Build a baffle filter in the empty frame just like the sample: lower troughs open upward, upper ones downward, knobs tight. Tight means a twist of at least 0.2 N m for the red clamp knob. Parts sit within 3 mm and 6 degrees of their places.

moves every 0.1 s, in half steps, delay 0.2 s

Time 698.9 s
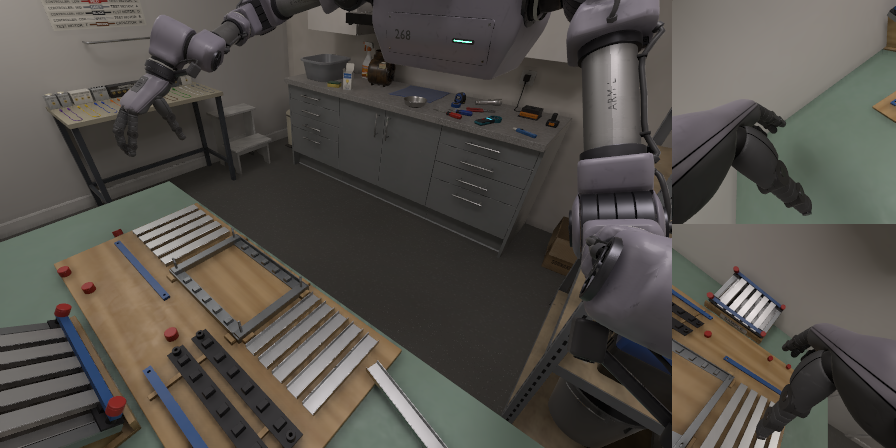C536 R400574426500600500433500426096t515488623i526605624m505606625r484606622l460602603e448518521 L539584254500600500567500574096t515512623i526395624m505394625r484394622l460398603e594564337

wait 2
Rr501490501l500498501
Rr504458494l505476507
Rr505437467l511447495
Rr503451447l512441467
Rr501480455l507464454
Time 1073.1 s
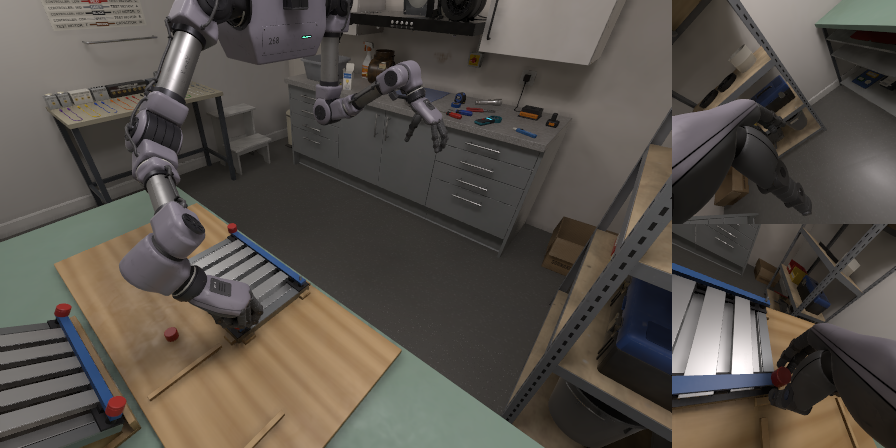C536 R451642356500600498591501542032t515523624i523570626m505570625r489540566l473538560e409569417 L574605506500600500425500567096t515512623i526395624m505394625r484394622l460398603e495596557

R504496504504458502500
R500498502502474502500
R500500500502480502500e570442467
R502496504502482502500e570432463
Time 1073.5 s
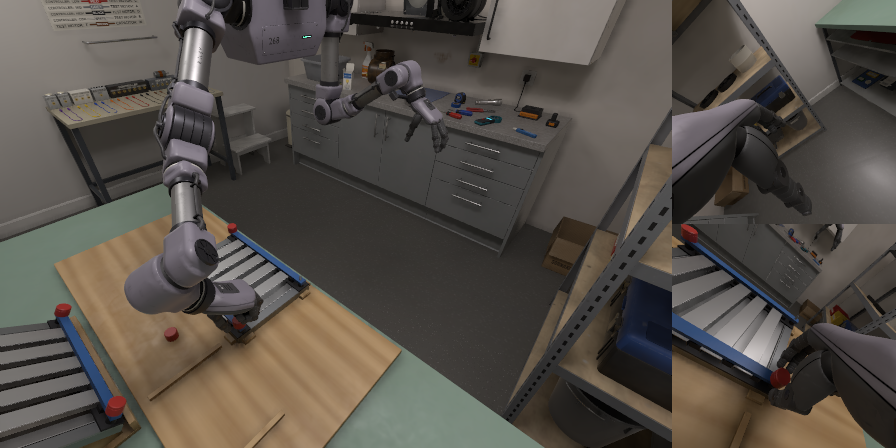C536 R451642357501600499571500571032t515523624i523570626m505570625r489540566l473538560e425563410 L574605506500600500426500567096t515512623i526395624m505394625r484394622l460398603e495596557

R504494506
hold
hold
hold
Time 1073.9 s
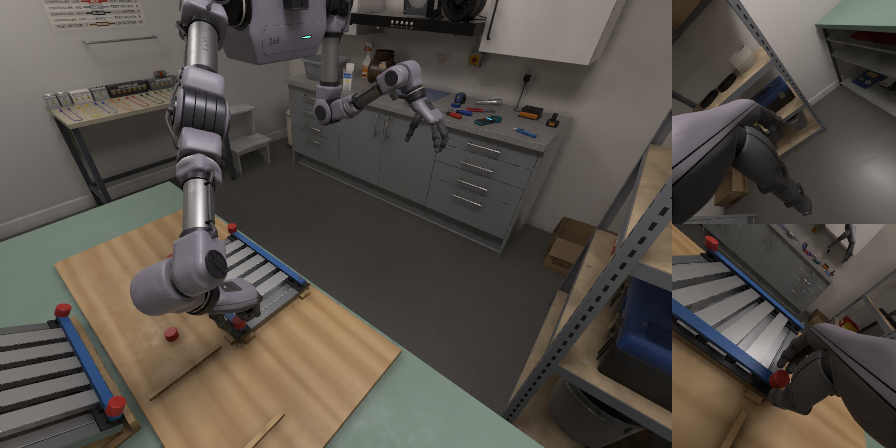C536 R451641357501600500563500578032t515523624i523570626m505570625r489540566l473538560e437552404 L574605506500600500426500567096t515512623i526395624m505394625r484394622l460398603e496596557

hold
R502500498500506500500t500501500i500498500m500499500e494508502
R502502492500512500500t500504500i499494500m500496500e478522510
R500504492500520500500e444554528
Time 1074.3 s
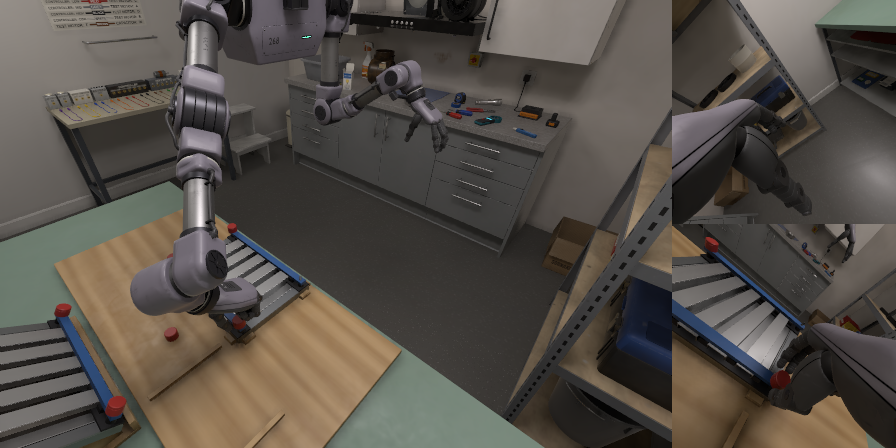C536 R451641357500600500564500577031t515524624i522570626m505570625r489540566l473538560e437553404 L574605506500600500426500567096t515512623i526395624m505394625r484394622l460398603e496596557

R498502500500524500500t500504500i499494499m500496500e424566541
R498500504500524500500t500504500i500498499m500496500
R500500500500524498500m500496500
R500500498498524498500t500499500m500496500
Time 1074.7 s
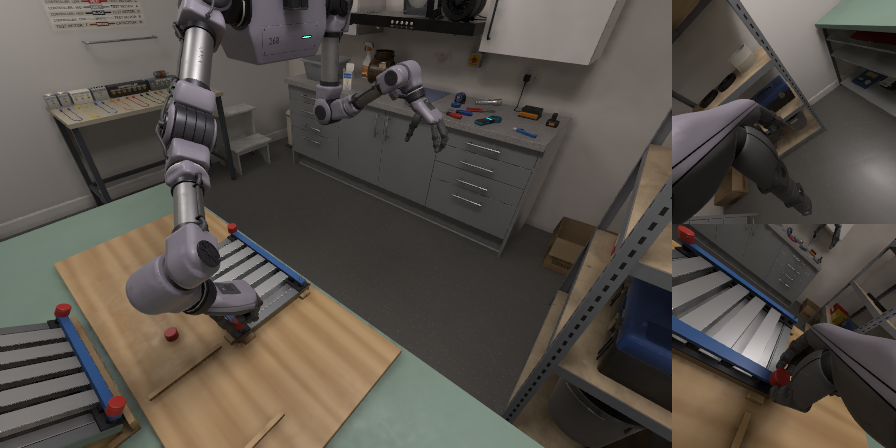C536 R451642357499600500576500565022t515528624i522565625m505565625r489540566l473538560e424564411 L574605507500600500426500567096t515512623i526395624m505394625r484394622l460398603e496596557

R500500500500526500500t500505498i500496499m500498499l500500499
R500500500500526500500t501517495i499490498m500494497r500501498l500500498
R498500498500526498500t503528490i499486496m500488494r500500497l500500497
R498498500498532498500t503525491m500489495r500500497
